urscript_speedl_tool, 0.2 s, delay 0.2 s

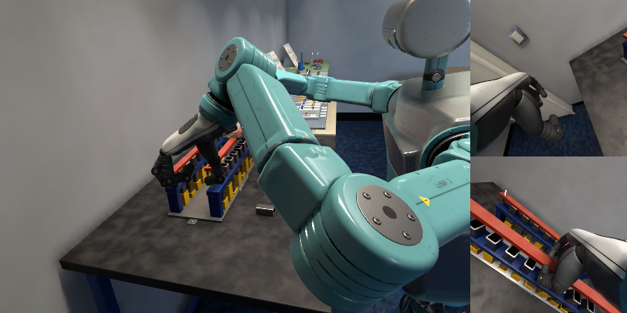R -32 341 933, -1 99 -10, -95 3 31, 9, tips 17 30 107, 18 62 108, 6 45 62. L -96 250 459, -1 100 0, 100 1 6, 28, tips 16 -17 107, 17 -76 108, 6 -44 74. Base. Camera 502, -3 39 92, 100 8 0

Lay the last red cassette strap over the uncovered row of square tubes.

speedl(in_tool([-0.007, 0.002, 0.003, 0.00, 0.00, 0.00]), a=5) # right
rq_move(255) # right
set_thumb([0.000, 0.000, 0.000]) # right
set_index([0.000, 0.000, 0.000]) # right
set_middle([0.000, 0.000, 0.000]) # right
speedl(in_tool([0.000, 0.000, 0.000, 0.00, 0.00, 0.00]), a=5) # left
rq_move(180) # left
set_thumb([0.000, 0.000, 0.000]) # left
set_index([0.000, 0.000, 0.000]) # left
set_middle([0.000, 0.000, 0.000]) # left
set_base([0.000, 0.000, 0.00])
